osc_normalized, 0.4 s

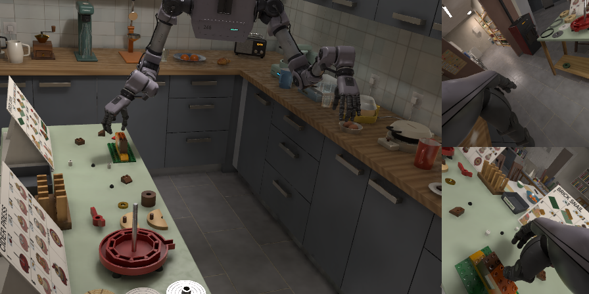R 383 -429 967, 0 0 -100, 62 -78 0, 48, tips 15 15 125, 23 79 125, 5 78 126, -11 40 66, -27 38 60. L 593 425 1179, 0 0 -100, -100 0 0, 96, tips 15 12 123, 26 -105 124, 5 -106 125, -16 -106 122, -40 -102 103. Base. Camera 2234 -228 1730, -91 12 -40, 9 99 10

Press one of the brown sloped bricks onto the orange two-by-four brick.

[-0.012, -0.042, 0.005, -0.004, 0.004, 0.097, -0.01, 0.000, 0.000, 0.000, 0.000, 0.000, 0.000, 0.000, 0.000, 0.000, 0.000, 0.000, 0.000, 0.000, 0.000, 0.000, 0.000, 0.000, 0.000, 0.000, 0.000, 0.000, -1.00, 0.000, 0.000, 0.000, 0.000, 0.000, 0.000, 0.000, 0.000, 0.000, 0.000, 0.000, 0.000, 0.000, 0.000, 0.000, 0.000, 0.000, 0.000]
